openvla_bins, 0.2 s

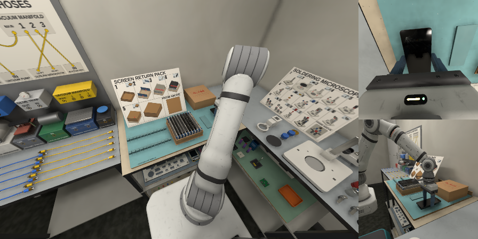R 284 -40 835, 0 69 73, -92 28 -27, 67. Base. Head -23 46. Camera 612, 0 -69 -72

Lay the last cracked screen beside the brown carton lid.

128 122 122 128 128 128 137 128 128 128 128 128
